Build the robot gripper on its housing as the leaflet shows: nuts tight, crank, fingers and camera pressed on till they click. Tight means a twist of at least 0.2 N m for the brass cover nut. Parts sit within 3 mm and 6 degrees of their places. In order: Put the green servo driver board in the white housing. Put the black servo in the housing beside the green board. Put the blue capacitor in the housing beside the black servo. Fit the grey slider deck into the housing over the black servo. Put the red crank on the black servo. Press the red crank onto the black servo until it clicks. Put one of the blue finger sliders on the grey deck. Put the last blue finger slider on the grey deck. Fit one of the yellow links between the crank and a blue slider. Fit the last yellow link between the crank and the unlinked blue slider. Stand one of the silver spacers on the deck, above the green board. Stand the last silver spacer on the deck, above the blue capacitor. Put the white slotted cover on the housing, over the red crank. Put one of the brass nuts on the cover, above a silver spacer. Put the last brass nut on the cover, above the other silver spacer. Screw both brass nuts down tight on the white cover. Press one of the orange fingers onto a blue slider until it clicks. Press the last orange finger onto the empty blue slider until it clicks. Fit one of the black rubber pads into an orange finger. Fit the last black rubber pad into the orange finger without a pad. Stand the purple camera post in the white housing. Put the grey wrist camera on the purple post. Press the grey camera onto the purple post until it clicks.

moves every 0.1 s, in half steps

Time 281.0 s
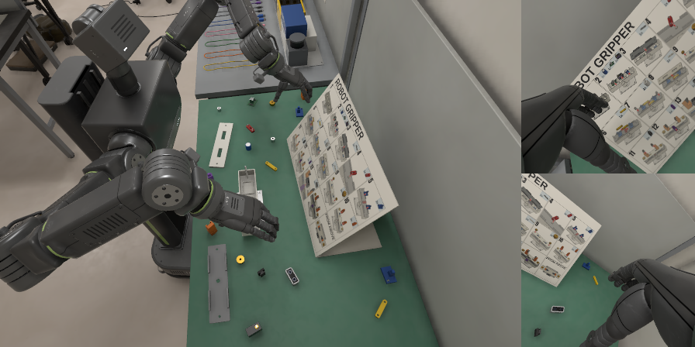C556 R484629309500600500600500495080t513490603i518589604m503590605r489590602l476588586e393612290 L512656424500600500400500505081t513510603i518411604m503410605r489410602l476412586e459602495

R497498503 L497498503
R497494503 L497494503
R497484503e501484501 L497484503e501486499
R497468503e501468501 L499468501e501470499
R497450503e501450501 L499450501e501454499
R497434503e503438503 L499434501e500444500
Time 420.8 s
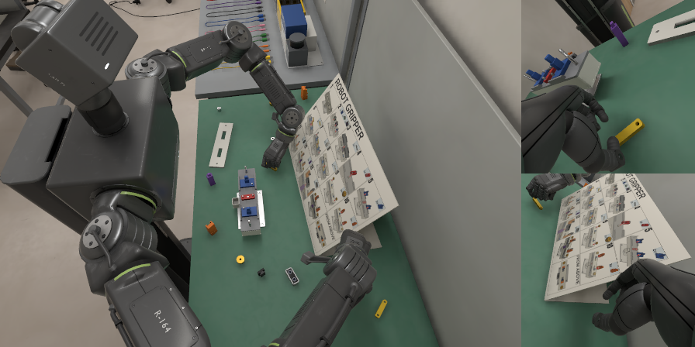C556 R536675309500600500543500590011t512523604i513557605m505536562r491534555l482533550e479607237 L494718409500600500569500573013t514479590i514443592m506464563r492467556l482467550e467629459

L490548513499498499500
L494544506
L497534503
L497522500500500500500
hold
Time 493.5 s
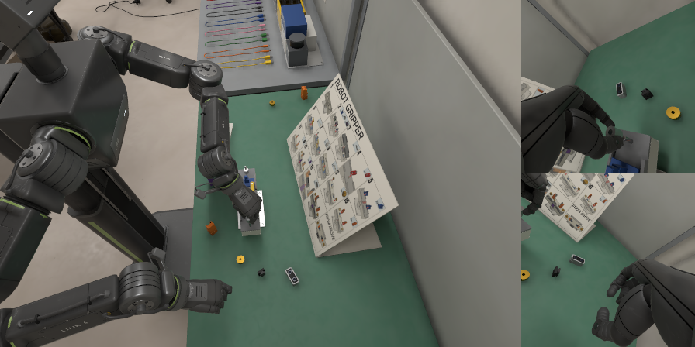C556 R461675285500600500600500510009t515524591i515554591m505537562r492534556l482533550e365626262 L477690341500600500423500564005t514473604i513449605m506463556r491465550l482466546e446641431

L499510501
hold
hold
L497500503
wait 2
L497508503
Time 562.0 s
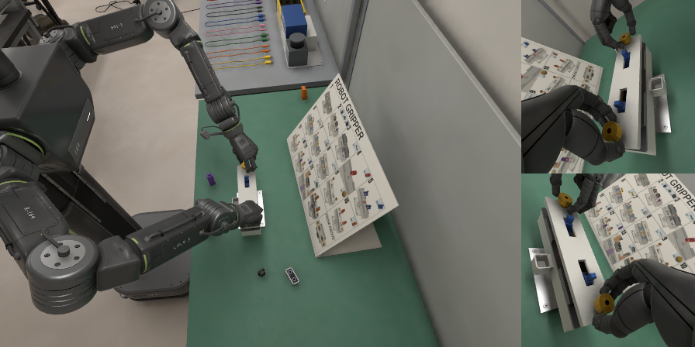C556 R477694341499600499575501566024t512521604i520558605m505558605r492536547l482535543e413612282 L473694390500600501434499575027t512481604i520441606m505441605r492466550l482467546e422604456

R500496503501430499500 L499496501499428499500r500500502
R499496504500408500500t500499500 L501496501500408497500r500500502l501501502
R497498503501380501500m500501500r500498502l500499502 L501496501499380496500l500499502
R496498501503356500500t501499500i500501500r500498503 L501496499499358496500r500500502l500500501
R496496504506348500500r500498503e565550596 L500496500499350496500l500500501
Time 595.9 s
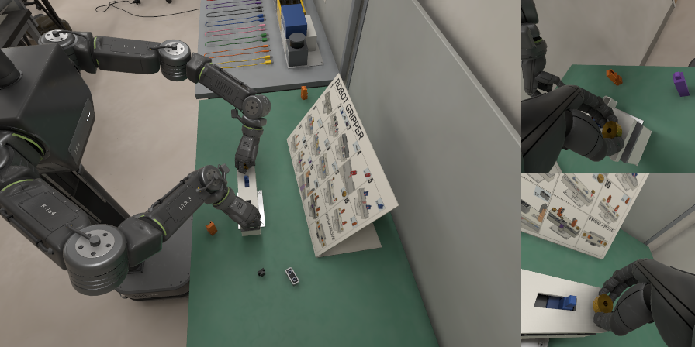C556 R477694341500600500591500459017t511524604i520555605m505554604r491535547l482535542e419620290 L473694390500600500541500591018t513476604i521446605m505445605r492464547l482465543e423633447

R499496501 Lt498485495i498507498m500507497
hold
Lt499484495
R499498501500500500500
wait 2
L497496500
R499498501500496500500t504511497i499495498m500497499 L497496500500494500500t499488497i499505499m499505498
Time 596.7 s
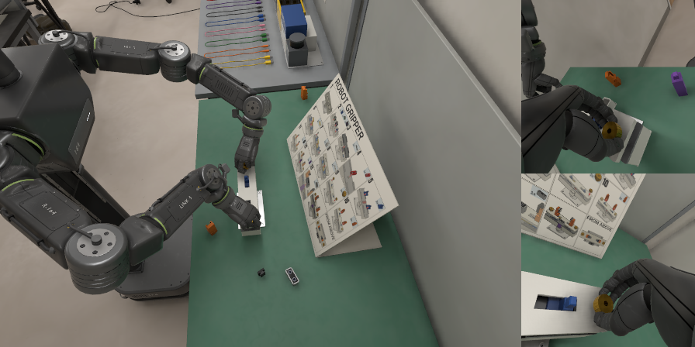C556 R477694341501600500591499458017t511524604i520555605m504554604r491536547l482535542e420620290 L473694390500600500542500591017t513476604i520446605m506445605r492464547l482465542e423633446

R499498501499472501500t501504500i500498500m500499500 L497496500500472500500t500496499i500502499m500502499
R500496500499442501500t500499500i500501500m500501500 L497498500500442500500t500501500i500499500m500499500
R500498500499404501500t500499500i500501500m500501500e464482453 L499498501501402499500t500501500e485482598
R499498501500376503500t500499500i500502500m500502500 L497498503500376500500t500501500i500498500m500498500
R497498500500374500500t500499500i500503500m500503500 L496496501497374500500t500502500i500498500m500497500e488434583
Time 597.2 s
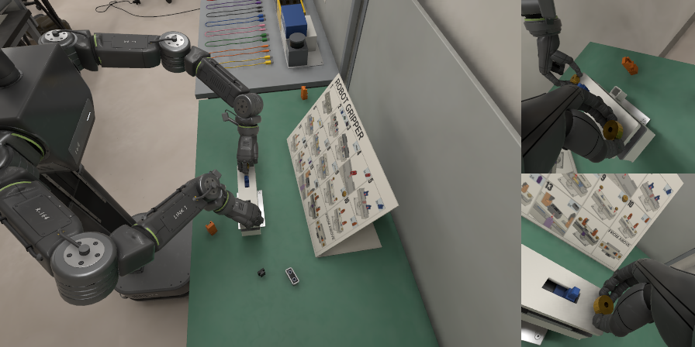C556 R477694341499600499600501496022t511521604i520556605m504555604r491536547l482535542e415618285 L473694390500600503504497600022t513478604i520443605m505444605r492464547l482465542e421631458

R496496499501384499500t500499499 L493496499496384499500i500498500
R497496500501398499500r500499501l500499501e486484483 L493496499496398499500e507390507
R499496499503406500500t501499500i500501500m501501500e493490493 L493498501496408499500t500501500m500499500r500501502l500501502e508404486
R501496499501412499500r500500501e507478510 L493498501494414500500t500501500i500499500r500502505e506446491
R503496500503416497500r500500501l500500501e509482511 L493498501494416500500t500501500m500499500r500501504l500502505e499502504
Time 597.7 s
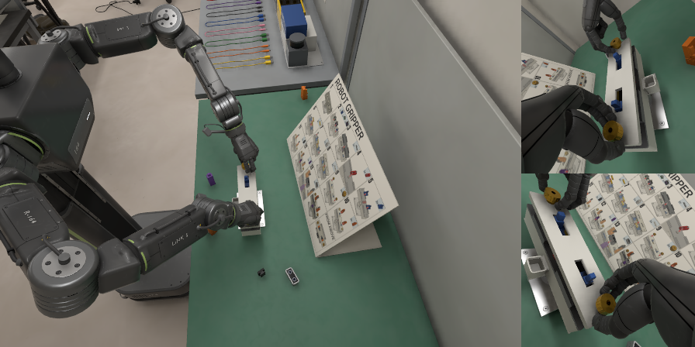C556 R476694341498600498583502556026t512520604i520559605m505559605r492535548l481535543e412615281 L473694390500600502444498583026t513480604i520442605m505441605r492465548l482466543e421614462

R504494501503418497500r500500502 L494496500496416499500r500501506l500500503
R503494503501406499500l500500501e504564507 L499496501497402497500l500500502e497530503
R500496503503382500500t500499500l500500501 L501494501500380497500l500500501
R497496500504360501500m500501500r500500502l501498503 L501496499500360497500l501501503
R497496503506344500500l501499503e558562586 L503494497500346497500e518532408
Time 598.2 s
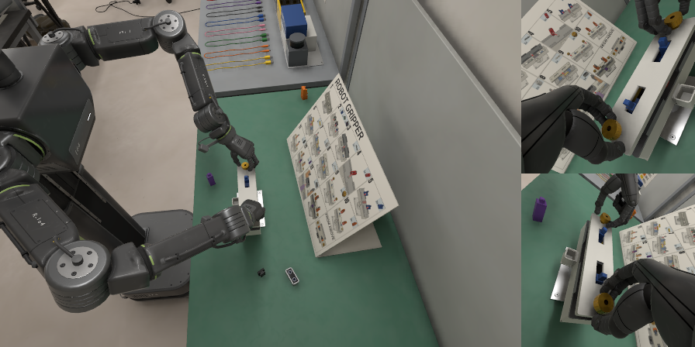C556 R477694341499600497535503594026t512520604i520559605m505559605r492535550l481534545e414623284 L472694391498600501406498534027t513480604i520441605m505440605r492466555l482467548e422620460

R494494506507364501500 L500496500501364496500e518516405
R494494509506406500500r500500502 L499496501501408496500r500500501
Rl500500501
Rl500500501 L494498503501480499500
Rr500500502l500500501
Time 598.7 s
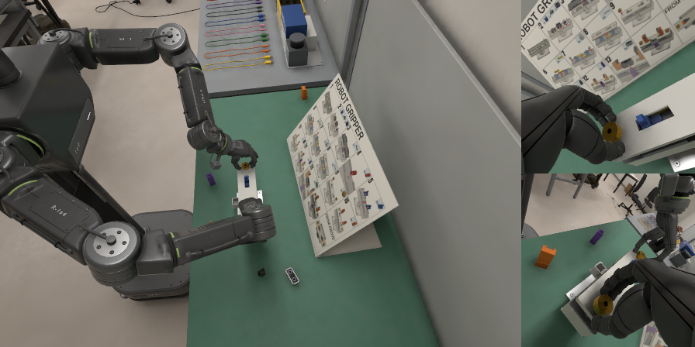C556 R477694341500600500467500594027t512519604i520559605m505560605r492535553l482533548e422627295 L473694390500600500406500467027t513480604i520441605m506440605r492467556l482467550e424622449

Rl500500501
Rl500500501
Rt500504500i500496500m500496500r500499501l501499502 Lt500495500i500505500m500505500
Rr500499501
R497498500500516500500t500504500i500496500 L499498501500516500500i500505500m500505500
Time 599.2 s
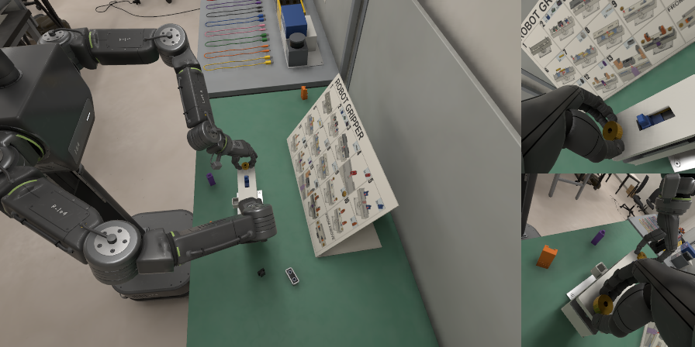C556 R477694341500600500466500594024t512521604i520557605m505557605r492534555l482533550e422627295 L473694390500600500406500466023t513478604i520443605m505443605r492467556l482467550e424622448

R497498500500542500500t500499500i499500500m500501500 L499498501500542500500t500497499i499501499m500501499
R497500500500578500500t501505499i499498500m500498500r500500499l500501499 L497498503500578500500t501491497i499504498m500503498r500500498l500500498e492482554
R497498500499614499500t502512497i499495498m500495498r500500497l500500498 L497498503500612500500t501485495i499506498m499506497
R497498500500630500500t502515496i499492498m500493498e449460427 L497498503500628500500t501485495r500500497l501500498e485468572
R496496501501628499500l501500498 L497496503499628499500t500485496i499506499m500506498l501500498
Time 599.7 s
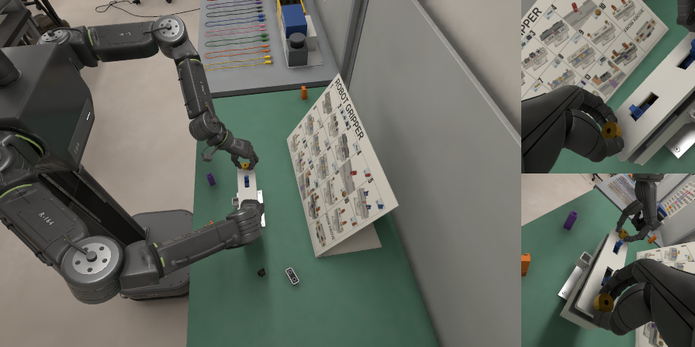C556 R477694341500600497514503599018t513525604i520556605m505556605r492534553l482533549e415624286 L472694390499600501401499513017t514475604i520446605m505445604r492467553l482467548e423619457

R497496503503616497500i499490498m500493498r500500498l501500498 L496496504497618500500t499486496r500500498
R497496503503606497500r500500498 L497498503497608500500r500500498l500500498
R494496503504598499500r500500498l500500498e496456493 L499498504497600500500t498487496i499507498m500507498r500500498l500500498
R493496504506592497500r500500498l500500498 L501496501497592497500
R496496504504592499500 L501496501497590497500t500489496m500509497r500500498l500499498
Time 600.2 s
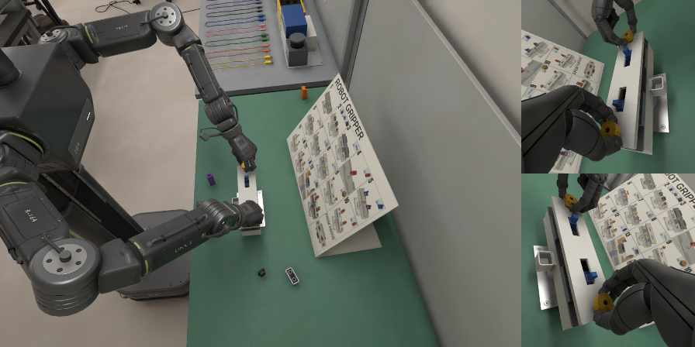C556 R477694341499600498575502566017t512525604i521556606m506555605r492534550l483533546e412614281 L472694390499600502434498575017t513474604i520445605m505443605r492467550l483467545e422613461

R496496504503602497500i498491497r500500498l500501498 L501496501497598497500
R500496503501616496500 L500496503497616500500
R500496503500634494500e530536535 L500496503496632501500t498485495m500506498r499499499l500499499
R501496501499646496500 L499496501494648503500
R501496501499634496500t505512496m499493497r500501499l500501499e554516568 L494496500492636503500
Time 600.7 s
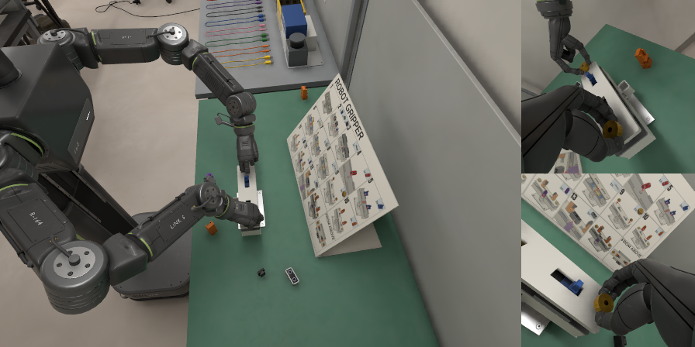C556 R477694341498600500600502498017t510525604i521555605m506555605r492534548l482534544e414620283 L473694390501600504501496600017t514475604i520445605m505445604r492466548l482466543e421629458

R501496501499596496500 L494496500492596503500t497487496r500499499l500499499
hold
Rt506515496i498493498m500496499r499501499
R497496503
Rt508516495i499494498m500497499r500501500 L494496500500504500500
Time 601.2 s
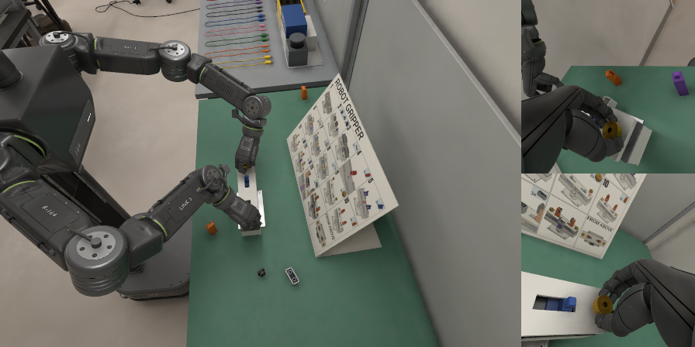C556 R477694341501600500591500458017t509524604i520554605m505553604r491535547l482535543e419621290 L473694390500600500541500591018t513475604i520445605m505445605r492465547l482465543e423633447

Lm500505498r500499499
hold
R499498501500500500500
hold
Rt509515496
hold
R499498501499492501500t506510498i499496499m500498499 L497498500500492500500t499491498i499504499m500503499
R499498501499468501500t501503500i500499500m500499500 L497498500500466500500t500498500i500501500m500501500
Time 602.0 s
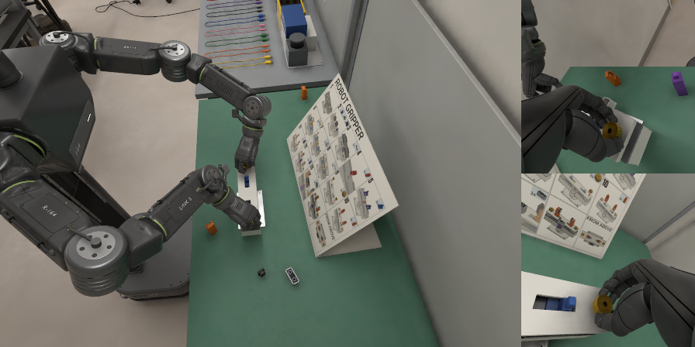C556 R477694341501600500591499459017t510524604i520554605m505553604r492536547l482535543e419621290 L473694390500600500542500591018t513476604i520446605m505445605r492464547l482465542e423633447

R499498504499436501500t499500500i500501500m500501500 L497498500500434500500t500501500i500499500m500499500
R497498503500398503500t500499500i500502500m500502500e463482452 L497498503500396500500i500498500m500498500e483474602
R497498503499376501500t500499499i500502500m500503500 L497498503499374499500t500501500i500498500m500498500
R497498500500374500500t500498499i500503500m500503500 L496498501497374500500t500502500i500498500m500497500
R496496499501386499500i500502500e480466477 L492496500496386499500i500498500m500498500e497408540
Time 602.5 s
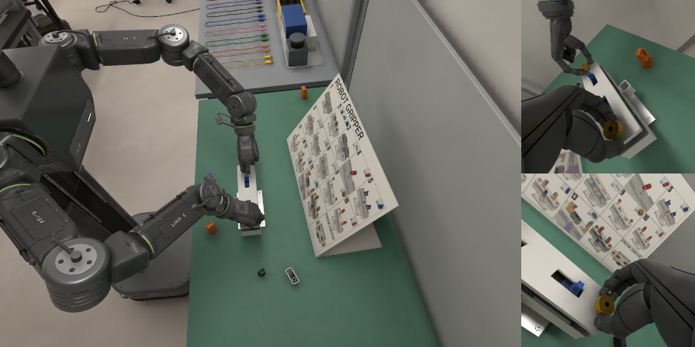C556 R477694341499600499599501516023t509521604i520557605m505557604r492536547l482535543e413618282 L473694390500600503483497598023t513478604i520442605m505443605r492464547l482465542e421628462

R497496497503398500500 L492496500496398499500
R500496497503404500500t501499500r500500501l500500501 L493498501496406499500r500500502l500501503e504420493
R503496497503408497500 L493498501494410500500t500501500m500499500r500501503e503472500
R504494501503412497500r500500501 L494498500494412500500r500502506l500502505
R504494501503408497500r500499501 L497496500496406499500l500501502
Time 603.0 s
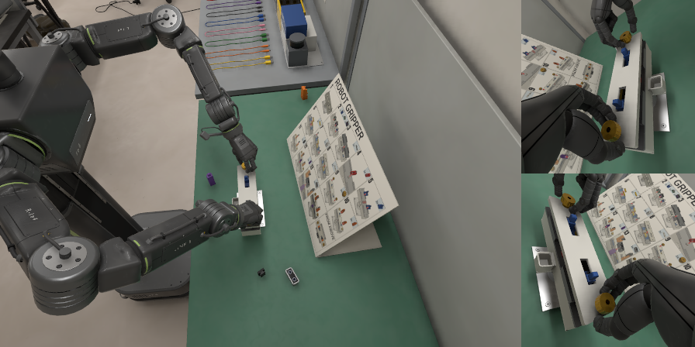C556 R477695341499600498569502572026t510520603i520558605m505558604r492535548l482535544e413613282 L472695390499600502428498570027t512480604i520441605m505441605r492466550l482466546e421616463

R500494503501388499500l500499501 L500496500499386496500l500500501
R497496503503366500500t501500501i500501500m500501501r500500502l500500501 L503496500499364496500r500500502l500500501e514538449
R496496504506348500500r500500502l500500501 L503494500499348496500e519530421
R496496504507350501500l500500501 L501494499500350494500r500500502e521516399
R496494507507388501500r500500502l500500501 L499494501501390496500l501501502
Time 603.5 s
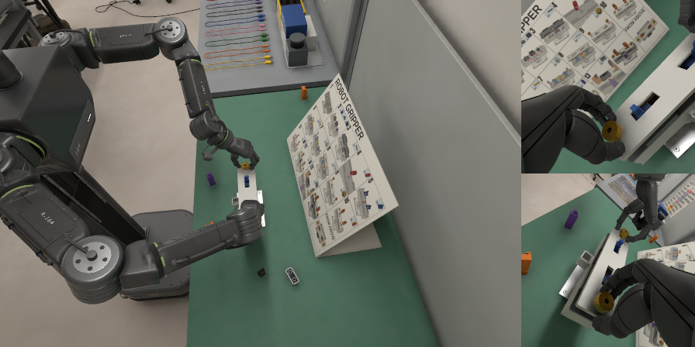C556 R477694340500600497495503600027t511520604i520560605m505559605r492535551l482534545e418626289 L473694390499600499400499494027t512480604i520441605m505440605r492466554l482467548e423622455

Rl500500501 L496496501503434497500
R494496506503470500500r500499501 Ll500500501
Rt501500500r500500501l500500501 Ll500500501
Rr500500502l500500501
Rt501499500m501501500r500500503l501499503
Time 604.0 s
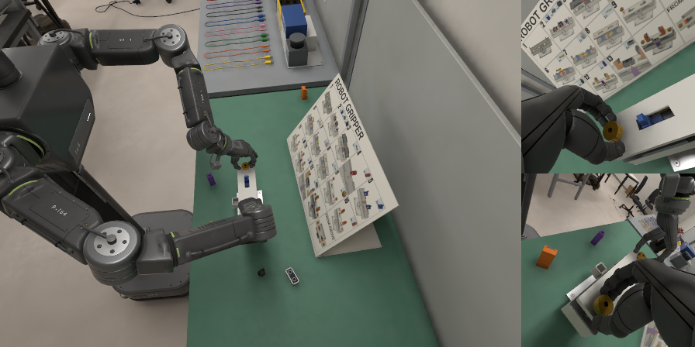C556 R477694341500600500466500594027t511520604i520559605m505559605r492534553l481534547e422628295 L472694390500600500406500466027t512480604i520441605m505440605r492466555l482468550e424622449

hold
Rt501503500i500497500m500496500l501499503 Lt500497500i500503500m500503500
Rt501505500i500496500m500495500 Lt500495500i500505500m500504500e501492496
R497498503499506499500i500496500m500495500 L497498503500506500500i500505500m500504500
R496498501499532499500t500502500i499500500m500499500 L499498501500530500500t500499500i500501500m499500500e499478516
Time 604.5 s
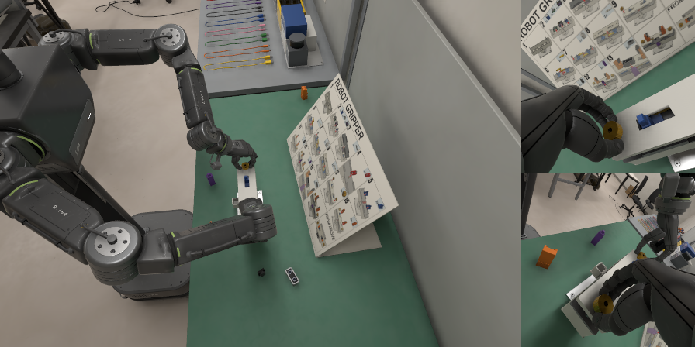C556 R477694341500600500466500594021t513523604i520556605m505556606r492534555l482533550e422628295 L473694390500600500406500466021t513477604i520444606m505444605r492466555l482468550e424622448

R497498500499562499500t501507498i499497499m500496498r500500499l500500499 L499498501500562500500t501494498i499503499m500502499r500500499l500499499
R497498500500600500500t501514496i499494498m500494497r500500497l500500498 L497500503500600500500t501487496i499506498m500505498r500500497l501500498e489474565
R497498500500626500500t502515495i499493498m500492497e447464425 L496500504500626500500t501484495i499507498m500506498l501500498
R496496501501630499500i499492498l501500498 L496498504497630500500t500486496l501500498
R496496501503622497500t505513496m499492497r499500498l501500498 L497496503497622500500t499486496i499507498m500507498r500500498l500500498
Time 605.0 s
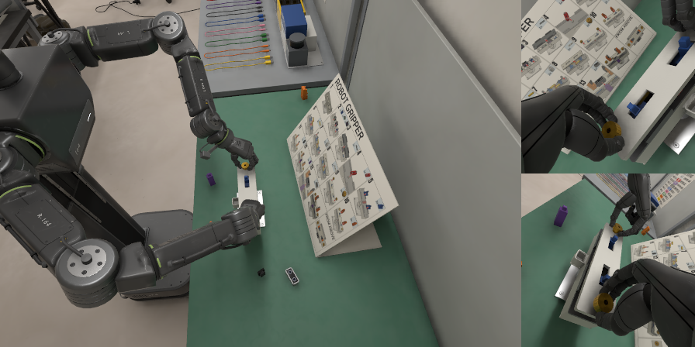C556 R477694341500600497524503597017t510526603i520556605m506555605r492534553l482533548e415623284 L472694390499600501403499523017t515475604i520446605m505445604r492466553l483467548e423617458

R494496503504610499500i499491498r499500498 L497498503497612500500t497487496r500500498l500500498
R493496504504600499500t506512497r500500498l500500498 L497498503497602500500r500500498l500500498
R492496506504592499500t507512497i498490497m500496499r500500498l500500498 L499496504497594497500e500486500
R490496507504588499500 L501494504497588497500t496488496m500508497r500500498l500500498
R492496509503590497500t509510497i497489497r500501498l500500498 L504494504496588496500
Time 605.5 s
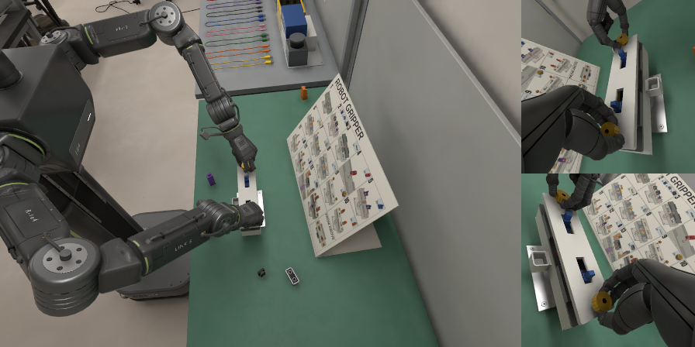C556 R478694340499600498575502566013t508528603i521556605m505551604r492534550l482533545e413613281 L472695390498600502434497575015t516473603i520447604m505444605r492467550l482467545e422612461

R494496509501604496500t510509497i498491497m500497499e507530504 L503494506496602499500t493489496m500508497r500499498l500499499
R497496508500620497500t511507498i498492498m500497499r500501498l500501499 L503496506496620499500
R500496506500638494500t509509498i498489497m500495498l500501499 L501496507496638501500t489488496i499503500l500499499e508596432
R501496504500648494500t508511497m500493498r500501499 L503496506493648501500
R501496504499620496500t505513496l500501499e548522565 L499496501492622503500t489488496i499506498r499499499l500499499
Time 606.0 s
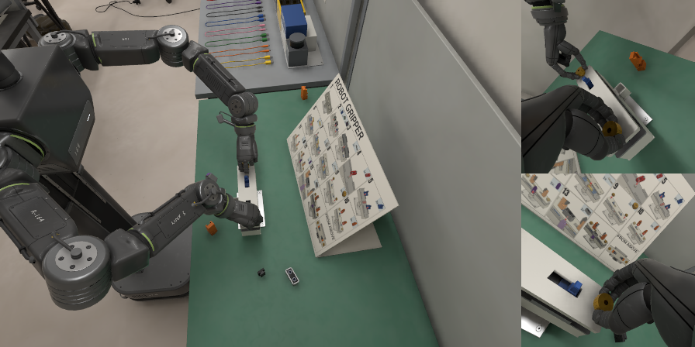C556 R477694341498600500600502490017t514525604i520555605m504554605r492535547l482534543e416619285 L473694391501600503509497600017t515474604i520444606m505445605r492466548l482466543e422630457

R499496501499578496500t503514495i499492497
Rt501515495i499494498m500494498 L490498499496540501500t499491497i499511497m500506498
Rt502517495m500496498 Lt505493498i499510497m500503498r500499499
L490496501500506500500i499509497m500502499
Lt507491498i499507498
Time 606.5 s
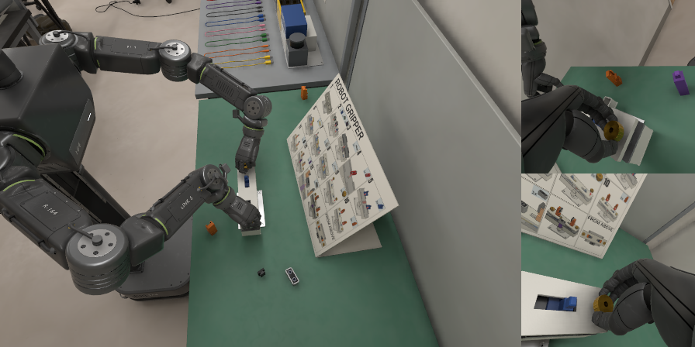C556 R477694341500600500591500458017t514524604i520554605m504554605r492536547l482535543e420620290 L473694390500600500542500591015t506474603i520446605m505447604r492464547l482465543e423632446

R499496501 Lt507488497m500503499
L496498501500500500500t508487497i499507498
Lt508486497i498509498m500504499
Lt509486496
hold
Rt502515496m500494498
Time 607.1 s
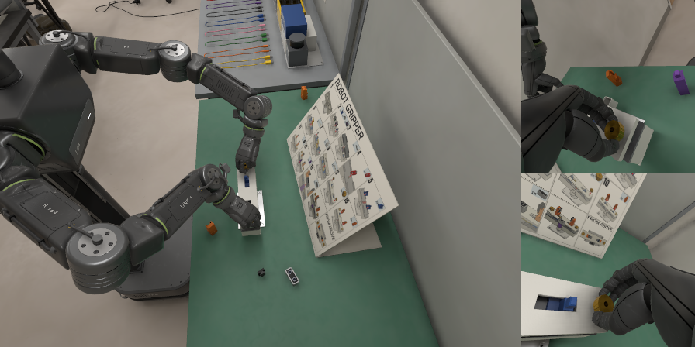C556 R477694341500600500591500458017t513524604i520554605m504554605r492536547l482535543e420620290 L473694390500600500542500591015t508474604i520445606m505448604r492464547l482465543e423633445

Rt501507498i499497499m500497499 L492498503t504493499i499505499m500502500
R497496500500502500500t501500500i500501500m500501500 Lt499500500i500500499m500499500
Rt500499500 Lt500501500i500499500
Rt500499500i500502500m500502500 Lt501501500i500498500m500498500
R499498501500486500500t500499500i500502500m500502500 L494500503500484500500t501502500i500497500m500498500
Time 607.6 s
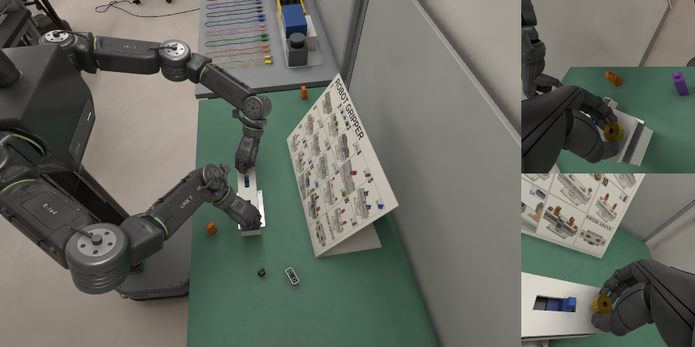C556 R477694341500600500590500457021t513522605i520556605m504555605r492536547l482535543e420620290 L473694390500600500542500591019t506477604i520444606m505446604r492464547l482465543e423632446

R499500501500464500500t500498500i500503500m500503500 L494500503500460500500t501503500i500496500m500497500
R499500501500432500500i500501500 L497500503500426500500t501503500m500496500
R496500501500406500500e464484453 L497500503500394500500i500498500m500498500e485470598
R496498501500390500500m500502500r500500501l500500501 L496498501500378500500t502501500m500499500r500501502l500500501
R496498501501388499500t500499500i500501500r500497503l500499502 L494496500499376499500t504501501m500499501r500502505l500502505
